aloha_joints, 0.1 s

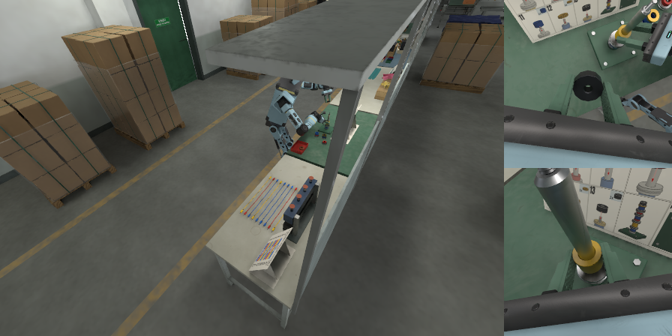R joints 65 32 -78 118 4 -66 -115, 498 -35 924, 77 34 -54, 40 -91 0, 36. L joints 78 44 -45 122 75 -93 15, 460 156 1084, 31 -37 -88, -77 -63 0, 38. Torso joints 477. Base. Camera 442 -2267 2272, -28 67 -69, 94 32 -7
[1.354, 0.769, -0.780, 2.123, 1.317, -1.619, 0.254, 0.35, 1.134, 0.560, -1.356, 2.058, 0.070, -1.146, -2.006, 0.33, 0.477, 0.000, 0.000, 0.000]

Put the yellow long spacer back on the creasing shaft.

[1.354, 0.768, -0.780, 2.122, 1.318, -1.619, 0.254, 0.30, 1.121, 0.560, -1.362, 2.039, 0.052, -1.127, -2.000, 0.24, 0.477, 0.000, 0.000, 0.000]
